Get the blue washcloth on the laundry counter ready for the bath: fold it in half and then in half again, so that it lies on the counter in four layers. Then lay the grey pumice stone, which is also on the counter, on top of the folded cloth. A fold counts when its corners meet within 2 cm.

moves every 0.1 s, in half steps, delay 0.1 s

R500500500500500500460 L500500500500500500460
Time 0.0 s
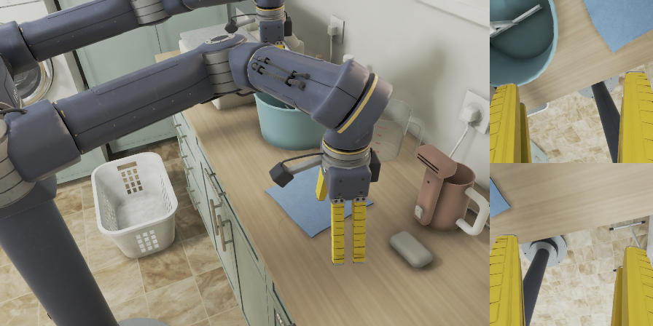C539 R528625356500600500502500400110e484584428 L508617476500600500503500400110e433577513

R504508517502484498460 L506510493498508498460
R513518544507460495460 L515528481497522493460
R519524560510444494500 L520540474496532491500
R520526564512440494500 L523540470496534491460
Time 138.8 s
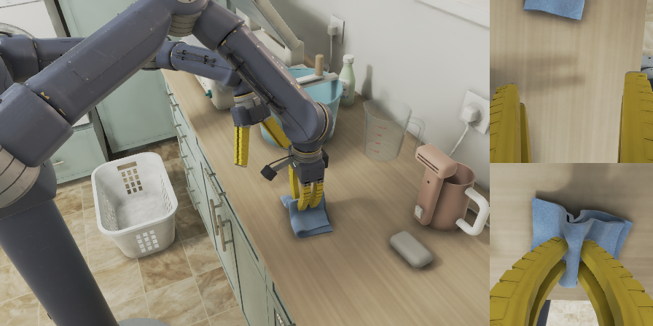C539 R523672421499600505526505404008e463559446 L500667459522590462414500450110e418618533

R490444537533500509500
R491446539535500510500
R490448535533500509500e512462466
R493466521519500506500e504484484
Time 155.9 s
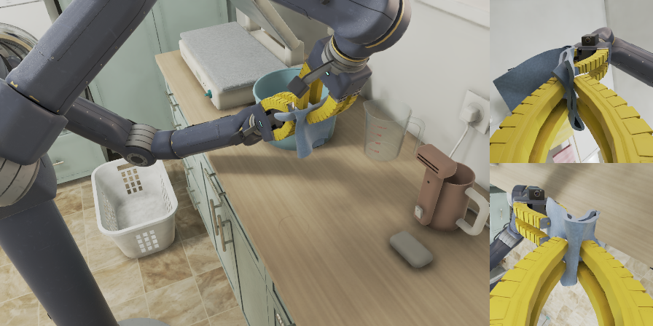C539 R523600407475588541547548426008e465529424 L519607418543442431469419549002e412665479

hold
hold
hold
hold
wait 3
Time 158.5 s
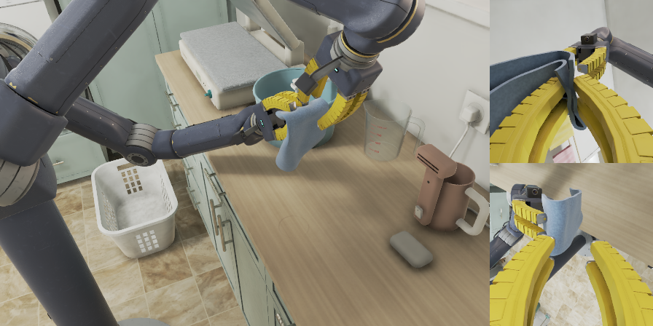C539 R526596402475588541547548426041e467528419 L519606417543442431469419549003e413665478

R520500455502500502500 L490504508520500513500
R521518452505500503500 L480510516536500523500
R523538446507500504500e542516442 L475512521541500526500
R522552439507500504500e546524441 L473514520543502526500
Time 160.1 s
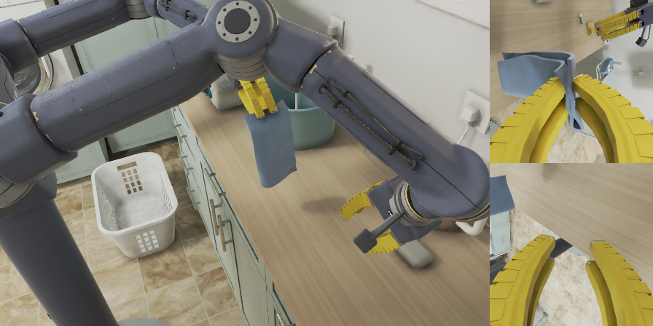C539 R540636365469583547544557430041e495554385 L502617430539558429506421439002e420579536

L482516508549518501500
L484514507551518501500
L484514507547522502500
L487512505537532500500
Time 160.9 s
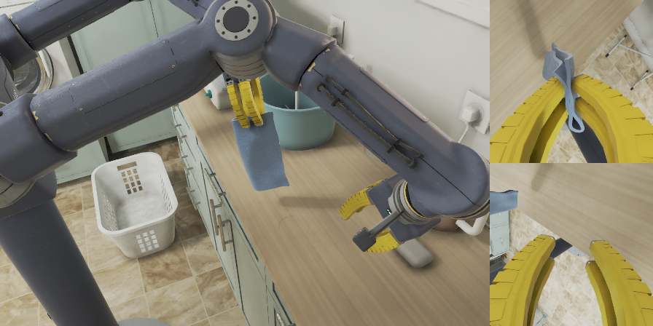C539 R540636365470583547544556430041e495554386 L495623433517591461469468410002e426561520

L491506502523546499500
L492508500523546499500
L492508500523544499500
L492508500525546499500
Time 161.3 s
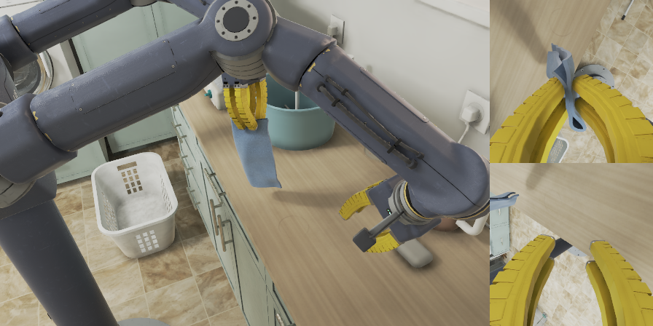C539 R540636365470583547544556430041e494554386 L493625433506596473439482423002e430563513

L492506500525546499500e514488456
L492508500523546499500
L493508503523544499500
L494508501523546499500
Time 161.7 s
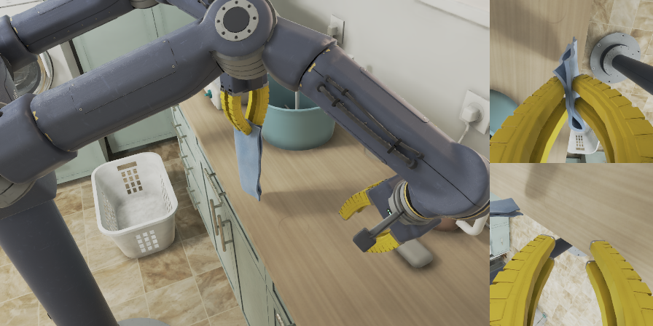C539 R540636365470583547544556430041e494554386 L491627433501599489416494446002e433561504

L494504499519538498500
L496502499511518498500
hold
hold
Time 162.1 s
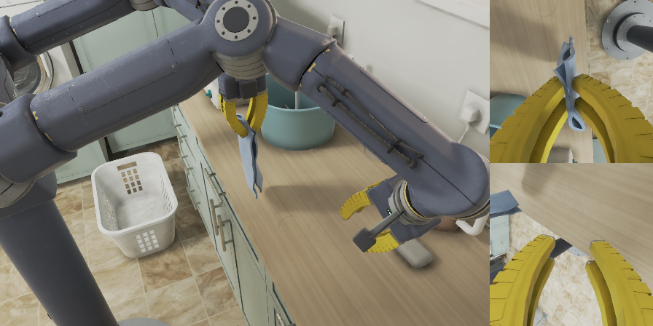C539 R540636365470583547544556430041e494554386 L490627433500600500406500465002e434561499

L500500500
hold
hold
hold
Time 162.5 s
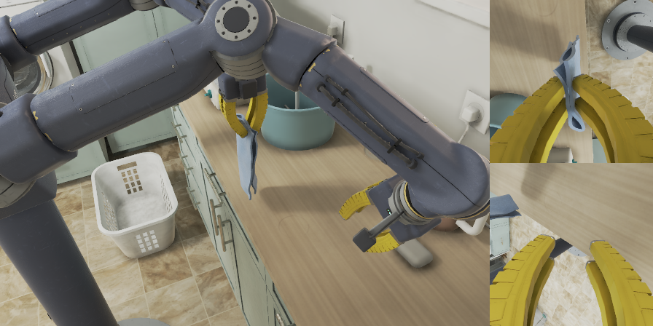C539 R540636365470583547544556430041e494554386 L491628434500600500406500465002e434561499

hold
hold
hold
hold
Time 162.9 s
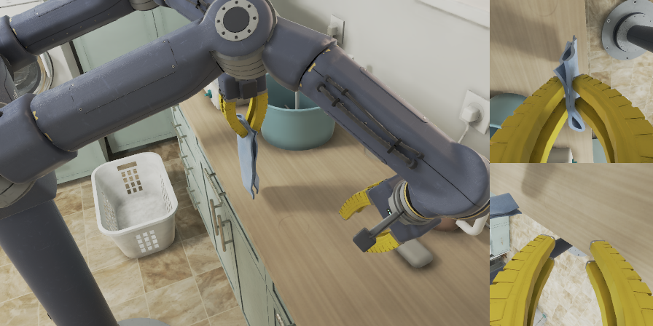C539 R540636365470583547544556430041e494554386 L491628434500600500406500465002e434561499

hold
hold
hold
hold
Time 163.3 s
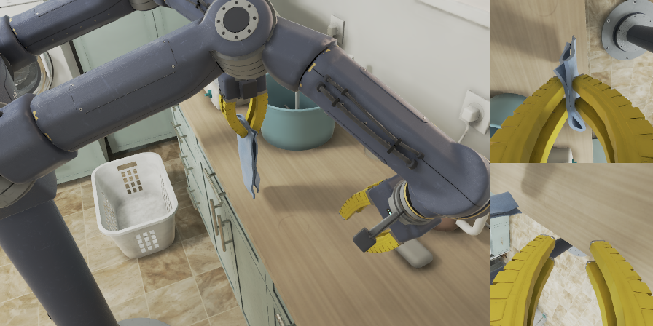C539 R540636365470583547544556430041e494554386 L491628434500600500406500465002e434561499

hold
hold
hold
hold
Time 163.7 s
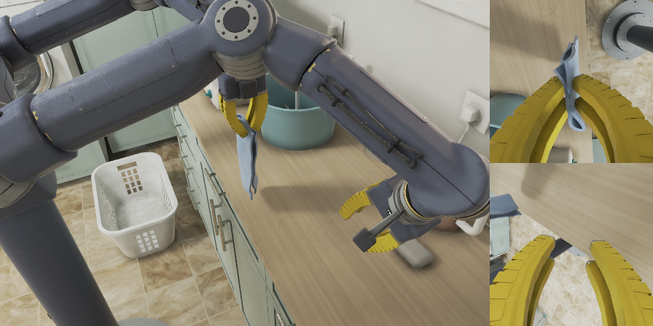C539 R540636365470583547544556430041e494554386 L491628434500600500406500465002e434561499

hold
hold
hold
hold
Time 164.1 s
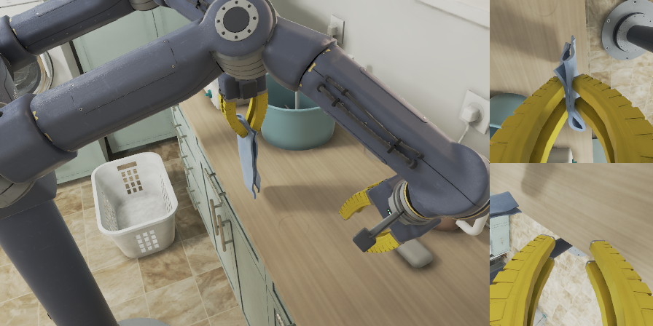C539 R540636365470583547544556430041e495554386 L491628434500600500406500465002e434561499

hold
hold
hold
hold
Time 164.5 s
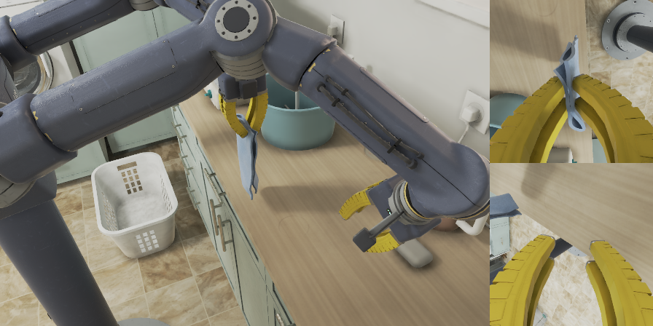C539 R540636365470583547544556430041e495554386 L491628434500600500406500465002e434561499

L491518496495500511500
L483538494494500519500
L489544495494502519500
L496538499494502517500
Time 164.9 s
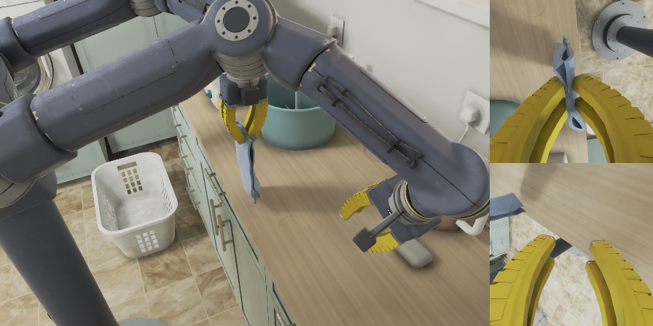C539 R540636365470583547544556430041e494554386 L488633433491600497407491465002e435565498

L511532505495500513500
L524528510496500507500
L530526511
L534528512
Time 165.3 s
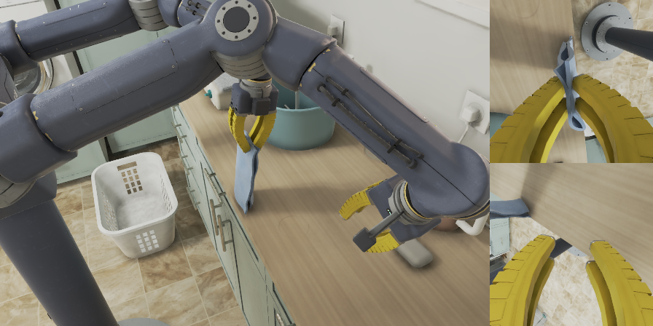C539 R540636365470583547544556430041e494554386 L492640434483598493408481466002e438573496

L536528512503500497500
L538528515504500493500
L540528515502500490500
L540528515503500488500
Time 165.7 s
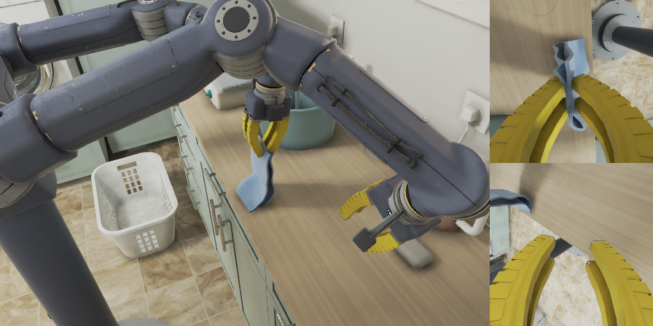C539 R540636365470583547544556430041e494554386 L500646437485599495407484466002e439579492

L540528515505500487500
L540530515506500483500
L540530513506500481500
L538528515508500481500
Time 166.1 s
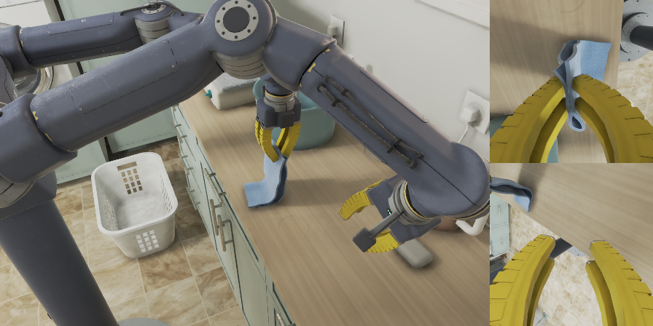C539 R540636365470583547544556430041e494554386 L507652440493600497407493465002e440584490

L536524512509500479500
L534520512507500479500
L521512509503500486500
L506504501e500494502
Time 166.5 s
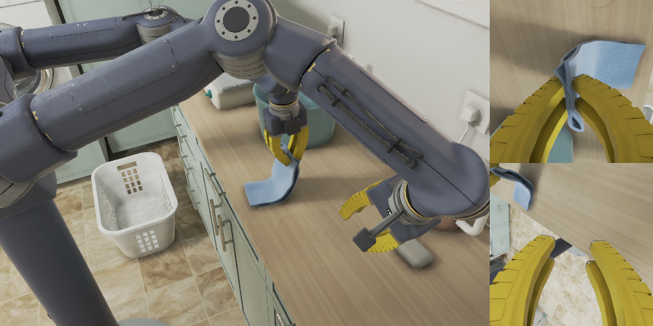C539 R540636365470583547544556430041e494554386 L516658443508600503407509465002e440587489

hold
hold
hold
hold
hold
